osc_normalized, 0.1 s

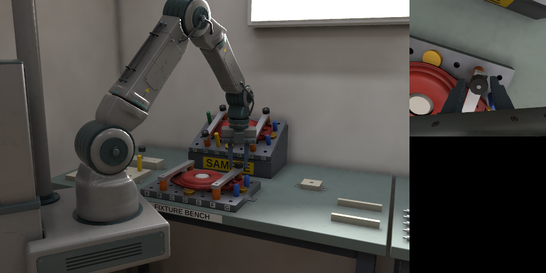R 529 173 82, 1 1 -100, 87 -49 0, 38. Base. Camera -141 -925 455, 44 87 -22, 89 -45 0

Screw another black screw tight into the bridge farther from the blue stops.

[-0.001, 0.001, 0.011, 0.000, 0.000, 0.000, 0.32, 0.000, 0.000, 0.000]
